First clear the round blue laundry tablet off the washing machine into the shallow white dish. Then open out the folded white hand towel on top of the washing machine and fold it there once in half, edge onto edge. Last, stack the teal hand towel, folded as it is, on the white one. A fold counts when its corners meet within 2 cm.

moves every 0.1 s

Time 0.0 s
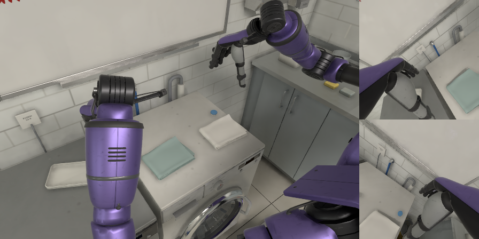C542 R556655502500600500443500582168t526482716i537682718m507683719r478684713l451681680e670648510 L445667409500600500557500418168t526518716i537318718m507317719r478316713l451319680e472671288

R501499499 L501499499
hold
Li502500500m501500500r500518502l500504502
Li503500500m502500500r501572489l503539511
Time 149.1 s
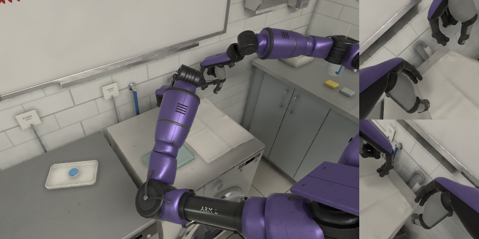C542 R543701536500600500421500562048t526545718i541619720m511619719r483571615l463568604e695635523 L497707487501600496546496411081t527473718i541366720m511366719r483430616l463432604e487684350

R495514497501505500500t500500501m500499500e482508494 L484503519503501501500t500491500m500507500
R496516497500504500500t500501500 L485506519503502501500t500490500i500506500m500505500
R496518498500503500500t500502500i500499500 L486510518t500490500i500506500m500508500
R496520498500502500500m500499500 L487512517503501502500t500489500i500505500m500505500
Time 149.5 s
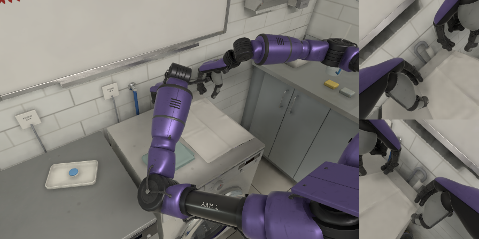C542 R541709535500600499425501567046t526546718i541618720m511619719r483571615l463568604e691637521 L490710496502600496543496410060t527461718i541375720m511376719r483430616l463432604e488682355

R497517498501502500500 L488513514t500490500i500506500m500505500e505503505
R498512498501502500500m500499500 L492510510t499496500i500506500m500505500
R499508497 L495506506504500501500t499497500i500506500
Lt500497499i500502500m500501500
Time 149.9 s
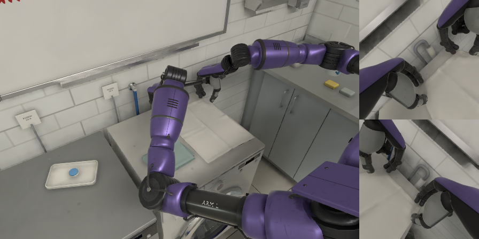C542 R540714535501600500427501568045t526547718i541617720m511618719r483571615l463568604e689641520 L487715500501600498542497409046t526454718i541382720m511381719r483430616l463432604e489682356

L500501499t501489498i500504499m500503499r500499496l500499497
R501498499 L501499499t500499500i500501500m500502500r500499500l501500500
Lr500500501
R501500499 L500500499l500500502
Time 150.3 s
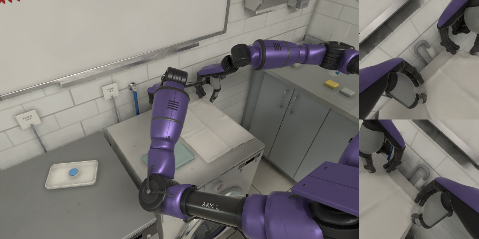C542 R540714535500600500427500568045t526547718i541617720m511618719r483571615l463568604e689641520 L487715501500600499542499409042t526452718i541384720m511383719r483429615l463432604e489683355

R500505499 L501504499i500499500
R500509500 L501508498t500501500
R500510500 L502509498
R500507500 L501506498
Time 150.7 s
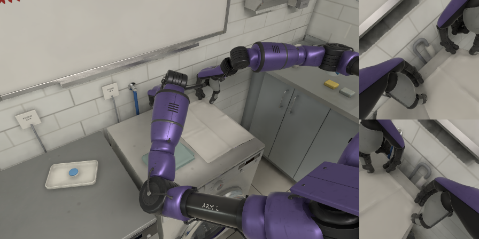C542 R540718536501600500427501568045t526547718i541617720m511618719r483571615l463568604e689643520 L487718500501600499542499409044t526453718i541383719m511383719r483430616l463431605e489685354

R500504499 L501503499
R501502499t500503499i500497499m500497500 L501501499t500499500
Rt501509498i500495499m500497499r500500498l500500498e493503497 L501501498t501492498i500504499m500503499r500500498l501500498
R502501498t502517496i499491498m500493498r500500495l501500495 L502500497t501483496i499508498m500507497r500500495l501499495
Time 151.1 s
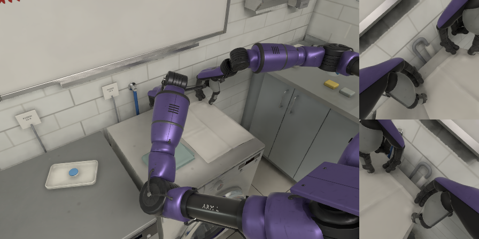C542 R540719536500600500427500568036t527552717i541614719m511615719r483571614l463568603e689643520 L487719500500600500542499409038t527449717i541385719m511385719r483430615l463431604e489685353

R503500497t502527493i498487497m499489496r500500495 L502500496t502473493i499513497m500512496r500500495
R503500496t502529491i498485496m499486495r500500495l501501496 L501499496t503470491i498514496m500514495r500500495l501499496
R503499497t502522493i499487497m499489496r500501495l501501496 L501499496t502478493i499512497m500512497r500500495l501499496
R503499497t501513496i499491498m500492498r500501495l501501496 L502499496t501487496i499509498m499509498r500499495l501499496
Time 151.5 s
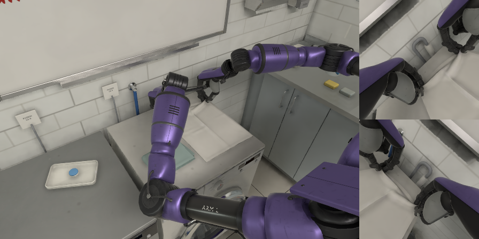C542 R541719535500600500427500568000t529576710i540602716m510602714r483571609l463569598e690643520 L487719499500600500542500409000t529422710i540397716m511398714r483430609l463430598e489686352

R503499497i499490498m500494499r500501495l501501496 L502499496t500490497i499509498m499506499r500499495l500499496
R503499497t501513496i499489497m500493499r499501495l500501496 L502499497t501488496i499510498m500507498r500499495l500499496
R503499497t501514495i499488496m500492498r499501495l500501496 L502499497t501487495i499511497m500508498r499499495l500499496
R503499497t501516494i498487496m500492497r499501495l500501496 L502499496499500500500t501486495i499512497m500509498r499499495l500499496
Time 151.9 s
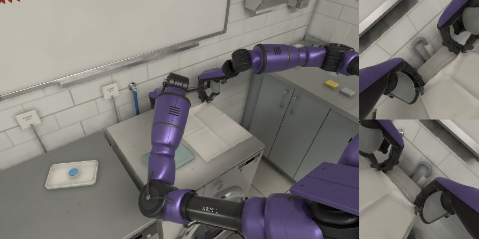C542 R542719534500600500427500568000t529577712i541601717m511599715r483572602l463571592e691643521 L488719497500600500542500409000t529422711i541398717m511401715r483429602l463428592e489686351

R503499497t501516494i498486496m500491497r500502496l500501497 L502499495t500485494i498513496m499509497r499498496l500499496
R504499496m499491497l500502498 L502499496t500483494m500509496l500499497
R504499496t501518494i498485496m499491497r500503498 L502499496i498513496m500510496r500497498
R504500496t501519493m499490496l500501499 L502499495
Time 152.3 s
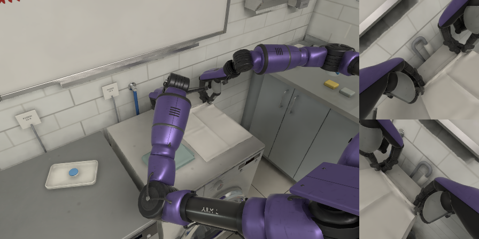C542 R543719533500600500427500568000t529576713i541600719m510598716r483574598l462573589e692644521 L489719496500600499542499409000t529422712i541399718m511402716r483426598l462427589e489687351

Ri497485495r499502499 L502499496t501482493i498514496m499511496r500498499
Rt501521492i497484494m500489496 Lt500481492i497515495
Lm499511495
Ri497483494 Lt501480492m499511495
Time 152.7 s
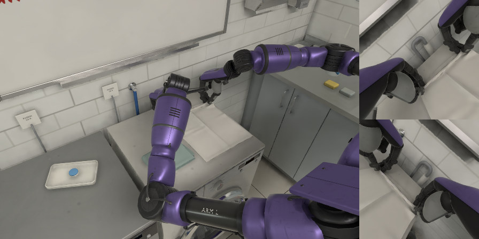C542 R543719532500600500427500568000t529576713i541600719m511597717r482575598l461573589e692644521 L489719495500600499542499409000t529423713i541400718m510403717r483425598l462427589e489687350

Rm499489495 Li498515495
Rt501522491i497482494
R501500499m499488495 Lt501479492m500511495
Lm500511495
Li497515494
Lt500478491i497516494
Rt501523491 Lm499512495
Ri497482494
hold
Rt500524490m499488494
Ri496482493 Li496516494
Rt500525490
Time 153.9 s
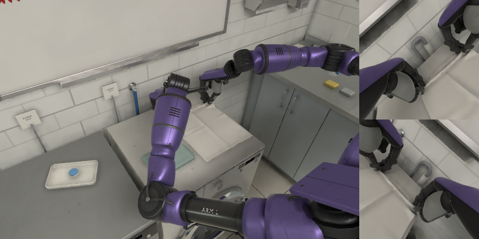C542 R543719532500600500427500568000t530576714i542599720m510596717r482575598l461573589e692644521 L489719495500600499542499409000t530423714i541401719m510405717r483425598l462427589e489687350

hold
hold
Rm500488495
hold
hold
Ri496481493m499488494
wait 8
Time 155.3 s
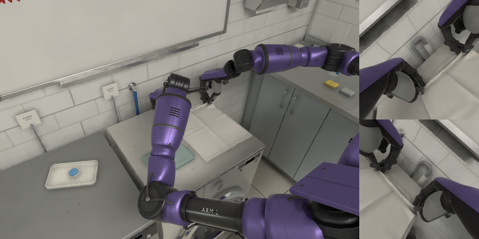C542 R543719532500600500427500568000t530575715i542599720m511595717r482575598l461573589e692644521 L489719495500600499542499409000t530423714i541401719m510405717r483425598l462427589e489687350

hold
hold
hold
hold
hold
hold
hold
hold
hold
hold
hold
hold
hold
hold
hold
hold
hold
hold
hold
hold
hold
hold
hold
hold
hold
hold
hold
hold
hold
hold
hold
hold
hold
hold
hold
hold
hold
hold
hold
Lm500512494
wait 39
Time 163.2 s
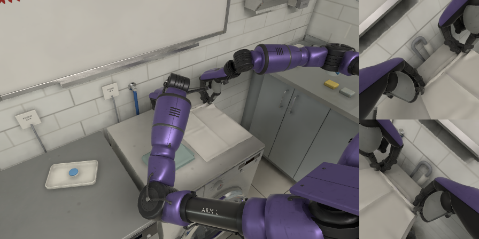C542 R543719532500600500427500568000t530575715i542599720m511595717r482575598l461573589e692644521 L489719495500600499542499409000t530423714i541401719m510405717r483425598l462427589e489687350

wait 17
Lt500477491
hold
hold
Li497517494
hold
hold
Lt500477490m500513494
hold
Li496517494
Lt500476490
hold
Li497518494m499513494
hold
hold
R501498498 L501498499t500474489i496518493m499514493
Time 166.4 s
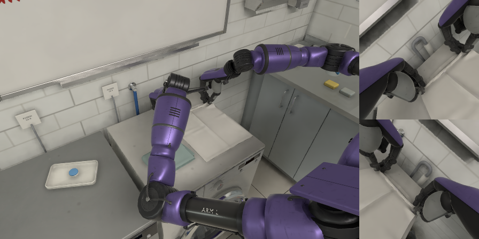C542 R543719532500600500427500568000t530575715i543599720m511595717r482575598l461573589e692644521 L489719495500600499542499409000t530423715i542402720m511405718r483425598l462427589e489687350

R502496497 L502495498
R502492496 L503492497
R503488495 L503488495501500501500
R504485494501500501500 L503486494
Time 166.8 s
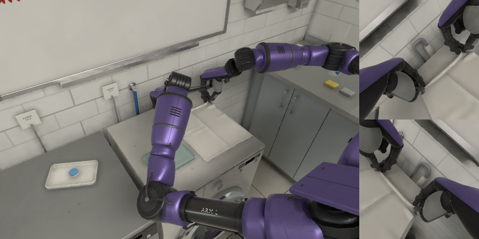C542 R544715531500600500427500568000t530575715i543599720m511595717r482575598l461573589e693643522 L490715494499600500542500409000t530423715i542402720m511405718r483425598l462427589e488686350

R505484493e498495500 L504484493501501500500
R506482491 L506482492501501500500
R507480490500500500500 L507481489
R508479487501499500500 L508480487500500500500e498492502
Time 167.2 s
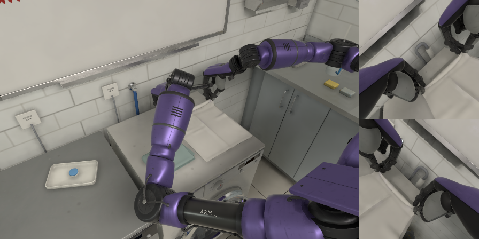C542 R546709528498600502427497568000t530575715i543599720m511595717r482575598l461573589e696639523 L492709491499600502542503409000t530423715i542402720m511405718r483425598l462427589e486685348

R509480487501499500500 L509480487500500500500
R509480485500500500500 L510480486500501501500
R510482484500500500500 L510482485500501500500
R511484484 L510483484500501500500
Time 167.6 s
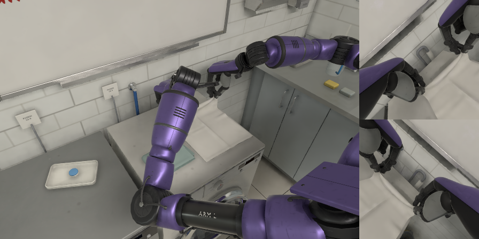C542 R550701522495600504427494568000t530576714i543599720m511595717r482575598l461573589e699636524 L496701485497600505541505409000t530423715i542402720m511405718r483425598l462427589e484683344

R511485483500499499500 L511484483500501500500
R511487482500499500500e500496500 L512487483500501500500
R512489482501499500500 L512490482500501500500
R513490481 L512490481500501500500
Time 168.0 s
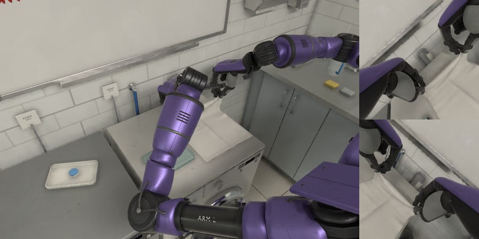C542 R556695514493600506427491567000t530576714i543599720m511595717r482575598l461573589e703633525 L501695477496600508540509409000t530423715i542402720m511405718r483425598l462427589e483683340

R514491480500500499500t500525490 L513490480500501500500
R513492479500500500500 L513491480
R514493479500499500500 L513493479500501500500
R514495479501499499500m499487494e501499501 L513496480
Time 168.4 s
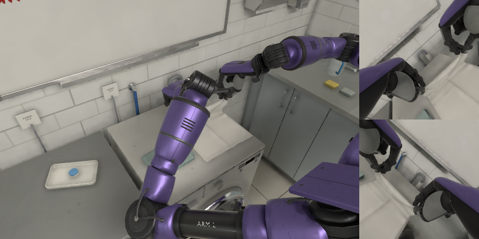C542 R562691506490599508427488567000t530576715i543599720m511595717r482575598l461573589e706633526 L507691469495599511539512409000t530423715i542402720m511405718r483425598l462427589e481684334

R514497479501499499500t500526489 L513498479500501500500e498502494
R513501479500499499500 L513500479500501500500
R513503479500500500500 L513502480500501500500
R514506479500500500500 L514507480499501500500
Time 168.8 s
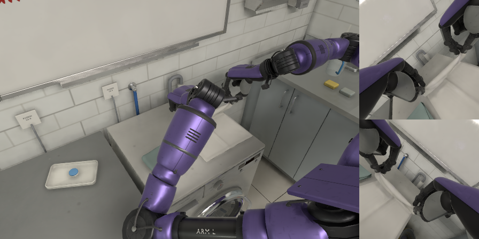C542 R567692498489599510427485567000t530576715i543599720m510595718r482575598l461573589e708633527 L512692462494599514539515409000t530423715i542402720m511405718r483425598l462427589e480686327

R513508479501499500500 L513509480500501500500
R513510480e500507499 L512509480500501500500
R513511479500499499500 L512509480500501500500
R512510481501500500500 L512511482500501500500
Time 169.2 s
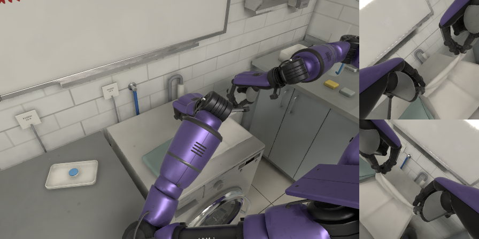C542 R573696489486598512427482565000t530576715i543599720m510595718r482575598l461573589e710636526 L518696452493598516537518409000t530423715i542402720m511405718r483425598l462427589e481689319

R512514483 L512514483500501500500
R510514483500499499500 L511514484500501500500
R510515483500499500500e500511499 L510515484500501500500
R511516484501500500500 L510516484500501500500
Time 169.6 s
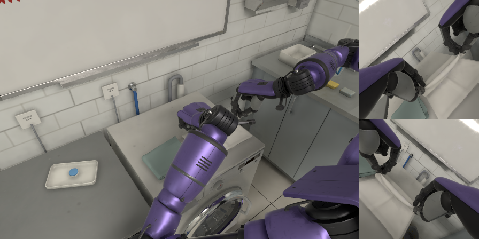C542 R577703482484598513427480565000t530576715i543599720m510595718r482575598l461573589e709640526 L522703446493598518536520409000t530423715i542402720m511405718r483425598l462427589e482693310

R510518485501500500500 L510517485500501500500
R508516487501499500500 L509515487501501500500
R508515488 L508514488
R507511490 L506512490
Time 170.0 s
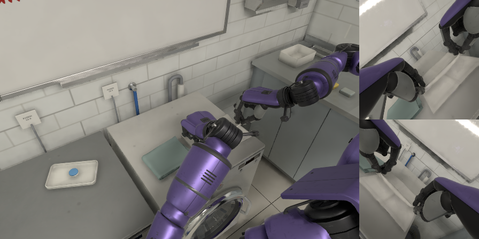C542 R581709477483597515427478564000t530576715i543599720m510595718r482575598l461573589e709646526 L526709441492598520535522409000t530423715i542402720m511405718r483425598l462427589e483696301

R505509492500500499500 L505510492
R504508494500500500500e502505499 L504508494500500500500
R503506495 L503505496
L502503497
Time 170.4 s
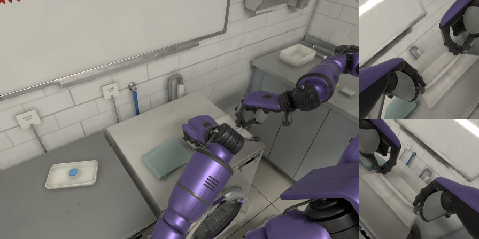C542 R582713475483597515427477564000t530576715i543599720m510595718r482575598l461573589e709648525 L527713439492598521535522409000t530423715i542402720m511405718r483425598l462427589e484697297

hold
hold
hold
hold
L500499499500500501500
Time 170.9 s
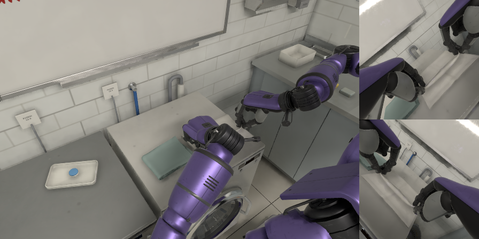C542 R582713475483597515427478564000t530576715i543599720m510595718r482575598l461573589e709648525 L527713439493598520535522409000t530423715i542402720m511405718r483425598l462427589e485697297

hold
L501499499
hold
R501500498501500500500
hold
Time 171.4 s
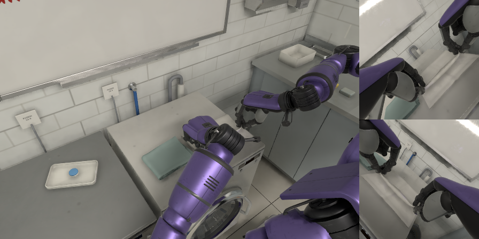C542 R582713475483597515427478564000t530576715i543599720m510595718r482575598l461573589e709648525 L527713439492598520535522409000t530423715i542402720m511405718r483425598l462427589e485697297

hold
hold
L501499499501500500500
hold
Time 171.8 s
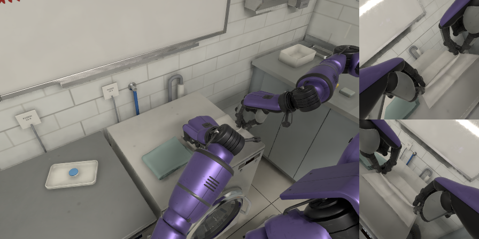C542 R582713475483597515427477564000t530576715i543599720m510595718r482575598l461573589e709648525 L527713439492597521535522409000t530423715i542402720m511405718r483425598l462427589e485697297

hold
hold
hold
R500499499
hold
hold
hold
hold
hold
R501499499
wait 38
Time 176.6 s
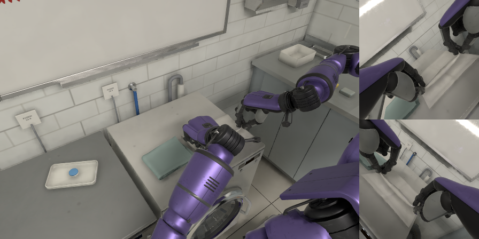C542 R582713475483597515427477564000t530576715i543599720m510595718r482575598l461573589e709648525 L527713439492597521535523409000t530423715i542402720m511405718r483425598l462427589e485698297

hold
hold
hold
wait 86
R501504498499500500500 L501502498499500500500
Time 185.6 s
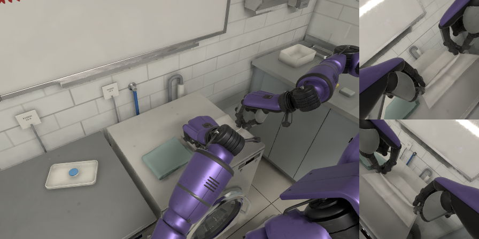C542 R582713475483597515427477564000t530576715i543599720m510595718r482575598l461573589e709648525 L527713439492597521535522409000t530424715i542402720m511405718r483425598l462427589e485698297

R501508497498500499500 L501506498498500499500
R501509498498500498500 L501507498497500499500
R501507498498500497500t500525490i495481493 L501506498496500499500t500474489r499499500
R502503496497500496500t499516494i496486495m500492496r500499503l501499503 L501503497496500499500t499483493i497513495m499509495r500501503l501501503
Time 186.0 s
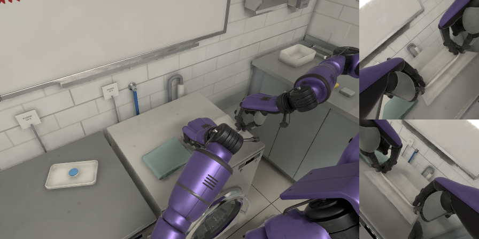C542 R583717474487598512426483565000t530576715i542599720m510595718r482575598l461573589e709650525 L528716438494599516535517408000t530424715i542402720m511405718r482425598l462427589e485698298

R503500495497500497500t497500500i498495498m500500499r500499507l501498506 L502500496496500498500t497500499i499504498m499501499r500502506l502503509
R503498496497500497500t497482502i499507499m501511501r501494512l502494511 L502498495495500498500t496518503i500492500m500488501r500504513l501502509
R504498496497500497500t496486503i499502499m500507502r500497513l502497511 L502497495495500499500t496513503i500497500m500493501r500502508l501503511
R504497497497500497500t497478503i500512500m500514502r500498509 L502497496496500499500t496522503i500488501m500485502
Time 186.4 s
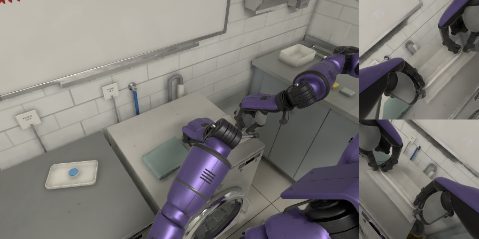C542 R584717473492599507425489565015t526562717i541603719m511603719r483570612l463568601e708649525 L528716436496599510536510407014t527438718i542398719m511397719r483429610l463431601e484697301

R504496496497500497500t499493501i500505500m500505501r500500504l501500503e501495501 L503497495496500498500t499507500i500496500m500496500r500500504l501502505
R503494496497500496500t500489500i500511500m500511500r500500503l500500502 L502494495495500498500t500511500i500489500m500490500e496494515
R503492496497500496500t501500500i500502501m500501500r500500502 L501492496495500499500t501500500i500498500m500499500r500500504
R502489497498500497500t500491500i500509501m500509500 L501489497496500499500t500508500i500491500m500491500r500501503
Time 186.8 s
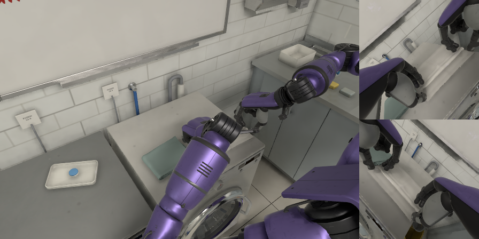C542 R586714471497600502425497566034t526552718i541612720m511612720r483570616l463568604e707646525 L529714433499600503536503407032t526447718i542389720m511389719r483429614l463432604e482694306

R502486498498500498500t500491500i500509500m500509500 L502485498497501499500t500510500i500490500m500490500
R501481498 L501481499
R500479499499499498500 L501479500498500500500
R501478499 L501478499
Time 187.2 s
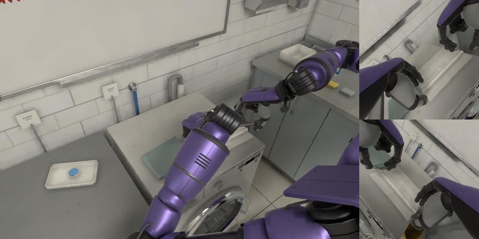C542 R586708471499600501424499566052t526543718i541621719m511621720r483570616l463568604e706642525 L529707433500600501536501407052t526457718i542379720m511379719r483430615l463432604e481691311

R500477500e500488501 L500477499
R501480499 L501479500
R501484498 L501484499
R500492499 L501492500
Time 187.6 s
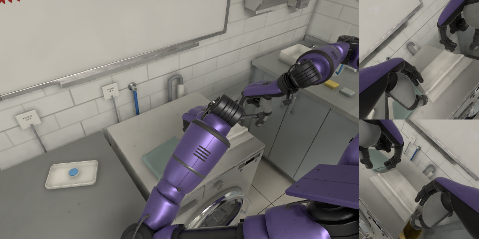C542 R586699471500600500424500565052t526543718i541621719m511622720r483570616l463568604e706636526 L529699433500600500536501407053t526458718i542379720m511378719r483430615l463432604e480688317

hold
L501499499
hold
Rt500499500i500501500 L501498500m500499500
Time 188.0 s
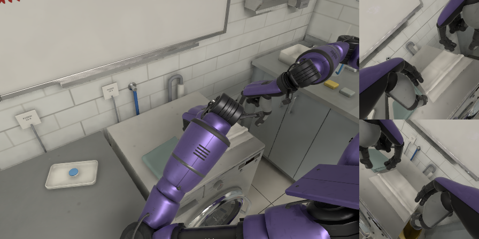C542 R586699471500600500424500565052t526543718i541621719m511622720r483570616l463568604e706636526 L529698433500600500536500407053t526458718i542379720m511378719r483430615l463432604e479687317

R498499500499500499500 L501499503498501499500e498496508
R493500501497499497500t500497500i500502500m500502500 L501500507496502499500t500502500i500498500m500498500e496489513
R488501503496497495500 L500500514493503498500e494482520
R484501504495496494500t501497500i500502500m500503500 L501501518492504497500t500503500i500497500m500498500e495479524
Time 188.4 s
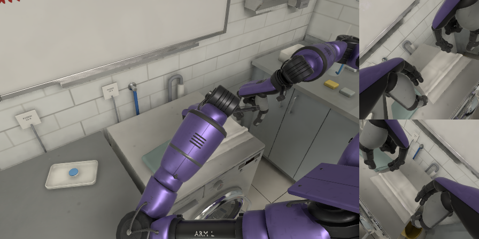C542 R584699472505600497423506564056t526541718i541623719m511623720r483570616l463568604e703635525 L529699436501600494533493406056t526459718i542377720m511377719r483430615l463432604e477682323

R485503504494496494500 L501503518492504497500
R486505503495496495500i500502500m500502500 L501505516494503497500t501502500i500498500m500498500e500489520
R489506502496497497500t500499500 L501506513496503498500
R491506501497498498500 L501506509498502498500
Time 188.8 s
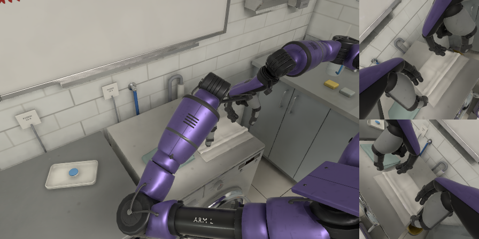C542 R577702473517598488421521557060t526539718i541625720m511626720r483570616l463568604e698635524 L530702443505598479526479406060t526461718i542375720m511374719r483430615l463432604e477675333

R494507501498499499500 L502508506499501499500
R497509501499499500500 L501509504500501500500
R499511499 L501511501
R501513499e502510500 L502514499
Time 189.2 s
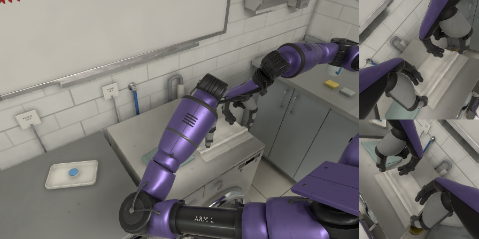C542 R576707473519597487420523555061t526539718i541625720m511626720r483570616l463568604e696638523 L530707445505597477525477406061t526461718i542375720m511374719r483430615l463432604e478677334

R502517497 L502518497
R502519497 L502520497
R502517497 L501515498
R502511498 L501510498
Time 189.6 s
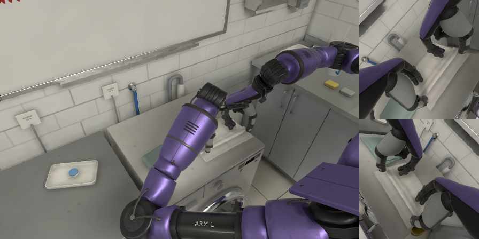C542 R577714473518597487420523556061t526538718i541626720m511626720r483570616l463568604e697642523 L530714444505597478525477406061t526461718i542375720m511374719r483430615l463432604e478681331

R501504498 L502504498
hold
hold
hold
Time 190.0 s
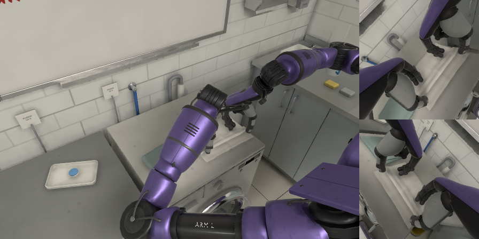C542 R577715473518598487420522556061t526538718i541625720m511626720r483570616l463568604e698643523 L530715444505597478525478406061t526461718i542375720m511374719r483430615l463432604e479682330

R502499497 L502499497
R504499494 L504499494
R506499491 L506498491
R507498489 L507498490e500499499
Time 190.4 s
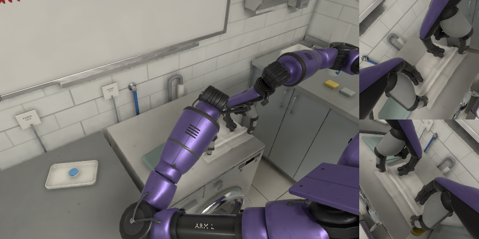C542 R578715470518598487420522556061t526538718i541626720m511626720r483570616l463568604e698643523 L532715441505598479525478406061t526461718i542374720m511374719r483430615l463432604e479682329

R507496489 L507496489
R507493489 L507494489
R507493489500500499500 L508493490499500499500
R507493489 L508493490
